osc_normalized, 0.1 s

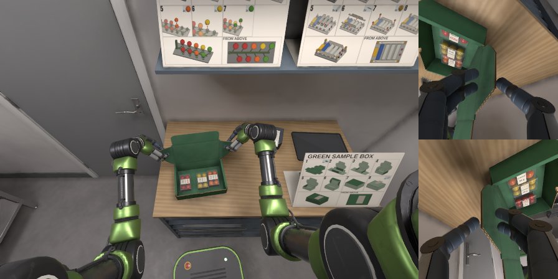R 589 -174 1069, 12 54 -83, -94 34 9, 24, tips 0 -22 145, 12 19 147, -12 20 147. L 587 142 1068, 12 -54 -83, 93 35 -9, 25, tips 0 20 146, 12 -22 146, -12 -22 146. Base. Head -8 55. Camera 103 -10 1830, 57 -8 -82, -14 -99 0

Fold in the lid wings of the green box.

[0.003, 0.000, -0.002, 0.000, 0.000, 0.000, 0.77, 0.000, 0.011, 0.000, 0.000, -0.013, 0.000, 0.000, -0.010, 0.000, 0.003, 0.000, -0.002, 0.000, 0.000, 0.000, 0.72, 0.000, -0.011, 0.000, 0.000, 0.007, 0.000, 0.000, 0.007, 0.000, 0.000, 0.000, 0.000, 0.000, 0.000]
